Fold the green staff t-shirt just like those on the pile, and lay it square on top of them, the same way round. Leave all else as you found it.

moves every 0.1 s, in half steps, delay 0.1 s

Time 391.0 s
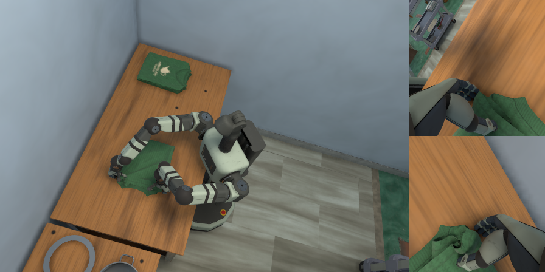C561 R441917394546588493412547511061t512502605i518576605m503576606r489577603e488827433 L499917379457589518419454535061t513498605i518424605m503424605r490423602e529824342

L503500499i500496500
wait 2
R504500500t500502500i500496500m500497500r500497500 L501502498t500497500i500501500m500504501r500503500
R510504499t500504500i500495500m500495500r500496500 L497504501t500496500i500502500m500505501r500505500
R511506497i500495500r500496500 L495506501t500496500m500505500r500505500
R508504498t500504500i500495500m500495500r500496500 Lt500496500i500503500m500505500r500505500
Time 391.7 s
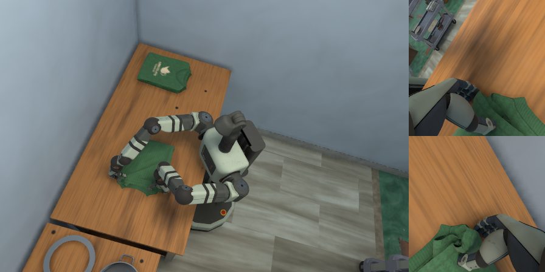C561 R441917394547588494412547511056t512504605i518573605m503574606r489574603e488827433 L498917379458589518419454535058t513496605i517424606m503427606r490426602e529824343

R505504499t500504500i500495500m500495500r500495500 L495504501t500496500i500503500m500505500r500505500
R507504500i500495500m500495500 L495504501t500496500i500504500m500505500r500505500
R508504498t500504500i500495500m500495500r500495500 L496504502t500496500i500504500m500505500r500505500
R510502499t500504500i500495500m500495500r500495500 L497504501t500496500i500504500m500506500r500505500
R510502499t500504500i500495500m500494500r500495500 L497504501t500496500i500505500m500506500r500505500
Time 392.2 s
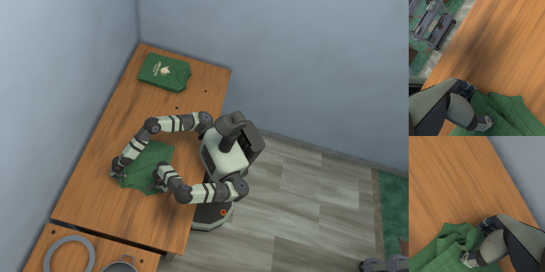C561 R443918394546588494412547511043t513509605i518565605m503566606r489568603e488827434 L497918380458589518419454535046t513490605i517429605m503434606r490434602e528825344

R508502498t500504500i500496500m500495500r500494500 L497502501t500496500i500505500m500506500r500505500
R507502497t500505500i500496500m500495500r500494500 L496502502t500496500i500505500m500506500r500505500
R508504498t500505500i500496500m500494500r500494500 L497502501t500496500i500505500m500506500r500505500
R510504499t500505500i500496500m500494500r500494500 L497504501t500495500i500505500m500506500r500505500
R510504499t500505500i500496501m500494500r500494500 L496506502t500495500i500505500m500506500r500505500
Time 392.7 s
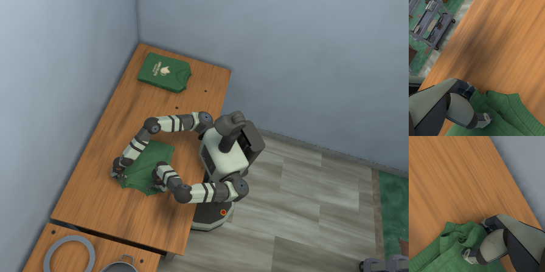C561 R444919393546588494412547511029t513516605i518557605m503557606r489559603e487827434 L496919380457589518419454535031t513484605i517437605m503444606r490441602e528826344

R508502498t500506500i500497501m500494500r500494500 L496506502t500495500i500505500m500506500r500505500
R507504500t500506500i500496501m500494500r500494499 L495506501t500495500i500505500m500506500r500505500
R507504500t500506500i500494500m500494500r500494499 L495504501t500494499i500505500m500506499r500505500
R508504498t500506500i500494500m500494500r500494500 Lt500494499i500504500m500506499r500505500
R508502498t500507500i500494500m500494500r500495500 L497502501i500504500m500506499r500505500
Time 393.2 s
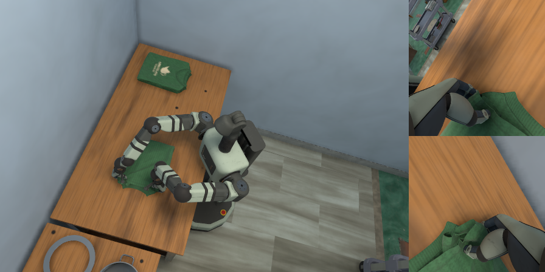C561 R445920393546588494412547511013t513523605i517549606m503548606r489550602e487827434 L494920381457589518419454535016t513478605i517446605m503453606r490449602e527827346

R508500498t500508499i500494499m500493499r500495500 L497500501t500495500i500504500m500506500r500505500
R508500498t500506499i500493499m500493499r500494500 L497500501i500505500m500506499r500506500
R507502500t500504499i500493498m500493499r500494500 L497500501t500494500i500505500m501507499r500506500
Rr501495500 Li500505500r500506500
Rt502523493i499491496m501494496 L500502500t499497500i500506500
